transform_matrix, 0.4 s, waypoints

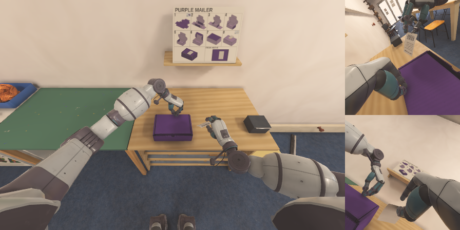R 512 -208 982, 77 16 -61, 60 12 79, 11, tips 21 35 153, 24 77 155, 9 55 93. L 656 -22 903, 0 1 -100, -3 100 1, 0, tips 21 -51 153, 30 -63 154, 6 -62 153. Base. Head 0 50. Camera 106 0 1542, 64 0 -77, 0 -100 0
right matrix: -0.203 0.601 0.773 0.512 0.979 0.124 0.161 -0.208 0.001 0.790 -0.613 0.982; gripper: 0.011; thumb: 0.021 0.035 0.153; index: 0.024 0.077 0.155; middle: 0.009 0.055 0.093
left matrix: -1.000 -0.029 -0.003 0.656 -0.029 0.999 0.013 -0.022 0.003 0.013 -1.000 0.903; gripper: 0.000; thumb: 0.021 -0.051 0.153; index: 0.030 -0.063 0.154; middle: 0.006 -0.062 0.153
base: 0.000 0.000 0.000
head: -0.001 0.874

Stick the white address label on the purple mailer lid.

right matrix: -0.074 0.568 0.820 0.515 0.997 0.026 0.072 -0.203 0.019 0.822 -0.568 0.991; middle: 0.009 0.054 0.093
left matrix: -1.000 -0.028 -0.001 0.656 -0.028 0.999 0.017 -0.021 0.001 0.017 -1.000 0.907; thumb: 0.022 -0.060 0.150; index: 0.029 -0.056 0.152; middle: 0.006 -0.060 0.153
